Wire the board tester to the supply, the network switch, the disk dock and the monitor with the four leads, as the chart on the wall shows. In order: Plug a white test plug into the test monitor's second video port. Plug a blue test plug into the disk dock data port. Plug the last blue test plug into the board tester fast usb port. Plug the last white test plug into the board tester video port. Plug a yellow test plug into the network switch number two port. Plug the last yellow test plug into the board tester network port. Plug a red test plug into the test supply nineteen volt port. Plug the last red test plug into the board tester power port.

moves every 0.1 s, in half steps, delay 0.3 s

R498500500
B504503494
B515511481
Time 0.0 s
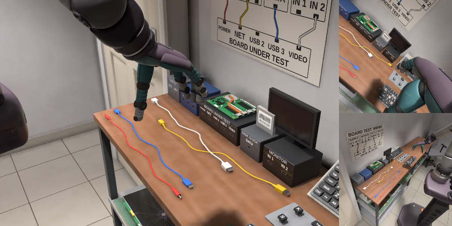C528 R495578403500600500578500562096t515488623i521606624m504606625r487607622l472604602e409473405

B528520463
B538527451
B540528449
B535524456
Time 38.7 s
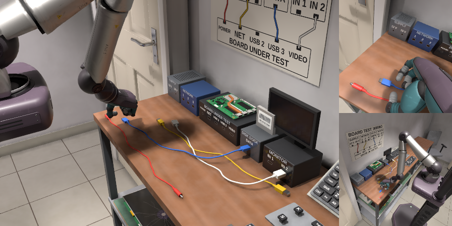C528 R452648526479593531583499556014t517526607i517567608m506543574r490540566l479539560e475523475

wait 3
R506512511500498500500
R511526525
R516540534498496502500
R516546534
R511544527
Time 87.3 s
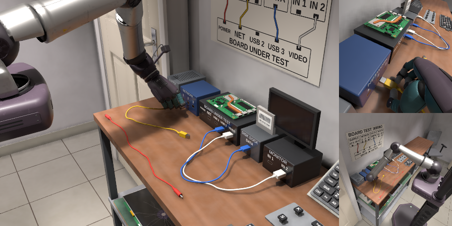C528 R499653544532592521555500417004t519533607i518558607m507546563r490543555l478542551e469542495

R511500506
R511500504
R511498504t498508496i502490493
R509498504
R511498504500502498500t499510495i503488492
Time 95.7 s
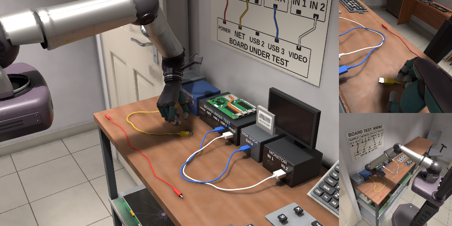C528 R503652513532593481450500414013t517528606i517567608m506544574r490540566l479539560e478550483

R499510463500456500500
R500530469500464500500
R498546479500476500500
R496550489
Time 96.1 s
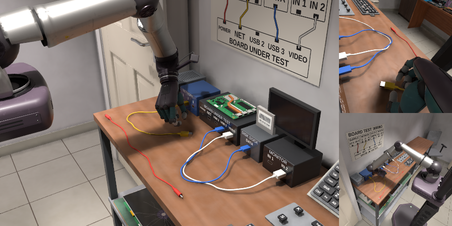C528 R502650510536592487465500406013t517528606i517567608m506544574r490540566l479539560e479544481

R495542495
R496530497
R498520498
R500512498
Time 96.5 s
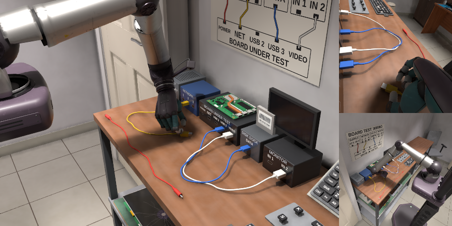C528 R503656507537593493481500402013t517528606i517567608m506544574r490540566l479539560e479544480

R500506498
hold
hold
hold
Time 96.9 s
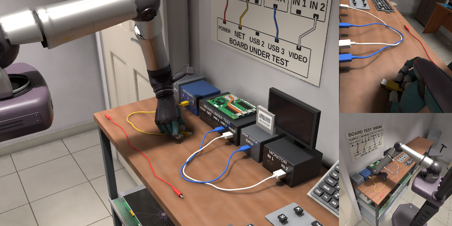C528 R502660507537593493482500402013t517528606i517567608m506544574r490540566l479539560e479548481

Rt500505500i501495500
hold
Ri501495500
Ri500495500
Ri500495500
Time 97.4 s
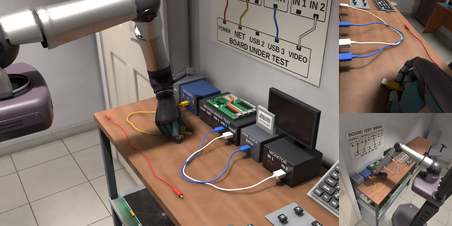C528 R502660507537593493482500402010t517530607i518565608m506544574r490540566l479539560e479548481

Rt500501500i500495500
R498500498t501501498i501497498
R498502498t501510494i502490494m500500498r500500498l500500498
Rt502518489i504484488m500500497r500500497
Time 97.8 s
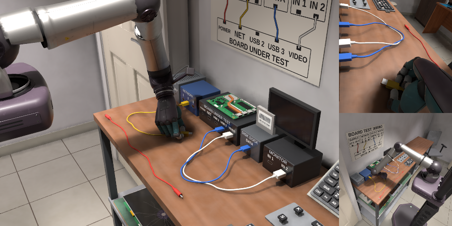C528 R502660507537593493482500402005t517532607i518560608m506544574r490540566l479539560e479548481

R500502498t502520489i504482488m500500497l501500497
Rt502522488i504480487m500500497r500500497
Rm500500497r500500497l501501497
Rm500500497
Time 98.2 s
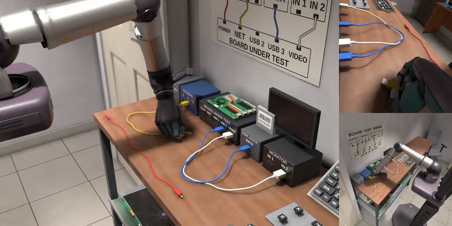C528 R502661507537593493482500402003t518533606i518559607m506544572r491540563l479539558e479548481

Rt502521487m500500497r500500497l500500498
Rm500500497l500500498
Rm500500497r499501497l500500498
hold
Rm500501497l500501498
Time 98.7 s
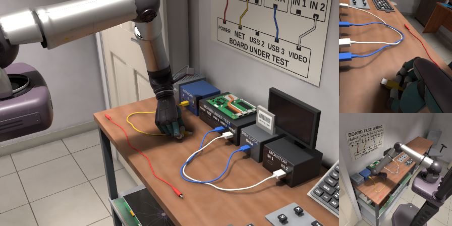C528 R502660507537593493481500402003t518533606i519559608m506544568r491540560l479540555e479548481

hold
R500496498i504479486r500501499
R501484496500496500500
R503470496500492500500
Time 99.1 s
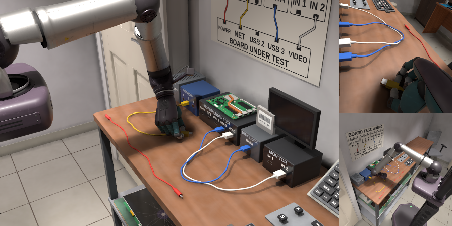C528 R502660507537593493481500402003t518534606i519559608m506545564r490541557l478541552e479548481

R508462500500482500500r500501499l500501499
R513460505500474500500
R519466508498462500500
R524472511498456500500
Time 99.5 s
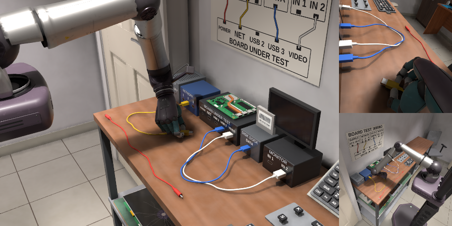C528 R503658507537593494484500401003t518534607i518559608m506545563r490542557l478541552e479547481

R524480511498450500500
R524486511498448500500
R521494508498448500500
R519498508496448499500
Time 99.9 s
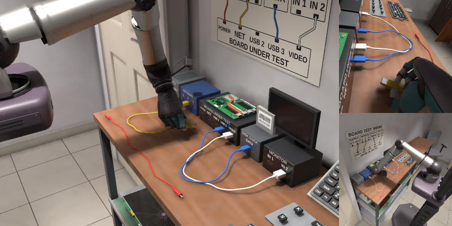C528 R506653508538593500502499400003t518534607i518559608m506545563r490542556l478542551e479541480

R519504508498452500500
R519506508498458500500
R525508509498468500500
R528508512498476498500
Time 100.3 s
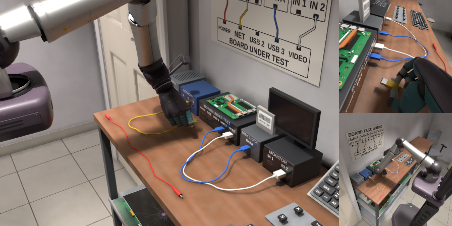C528 R509653510537593509529498404003t518534607i518559608m506545563r490542556l478542551e478537479

R526506513
R520504510500492500500
hold
R506500501
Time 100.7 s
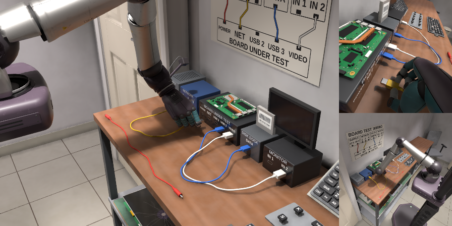C528 R513654512535593514545496411003t518534607i518559608m506545563r490542556l478542551e478536479

hold
hold
hold
R504496503502498498500
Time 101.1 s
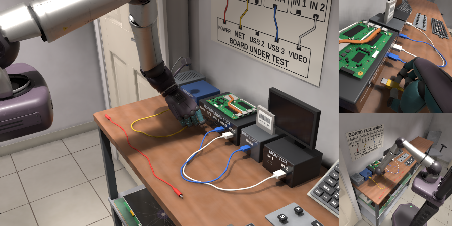C528 R515654514534593515548497412003t518534607i518559608m506545563r490542556l478542551e478537479

R509494508505496497500
hold
R505496503504496499500
hold
hold
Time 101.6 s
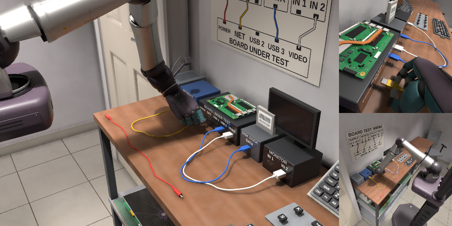C528 R516654515535592516548497413003t518534607i518559608m506545563r490542556l478542551e478537479

hold
hold
R502498498
R504498501500502500500
R508498502
